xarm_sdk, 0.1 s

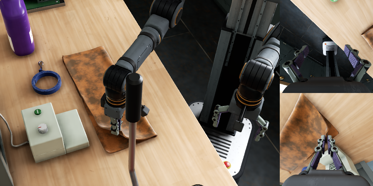R 649 -270 79, 2 -2 -100, 100 2 2, 6. L 600 83 204, 0 0 -100, 0 -100 0, 106. Camera 1313 58 1103, -61 -23 -75, -39 92 3
right.set_servo_cartesian([649.4, -269.8, 79.4, 178.7, 1.0, 91.2])
right.set_gripper_position(51)
left.set_servo_cartesian([600.1, 83.5, 204.1, -179.9, -0.1, 0.0])
left.set_gripper_position(850)

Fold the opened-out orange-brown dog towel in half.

right.set_servo_cartesian([677.1, -272.9, 46.4, 170.1, 2.4, 92.5])
right.set_gripper_position(62)
left.set_servo_cartesian([599.6, 83.5, 204.2, -179.9, 0.1, 0.0])
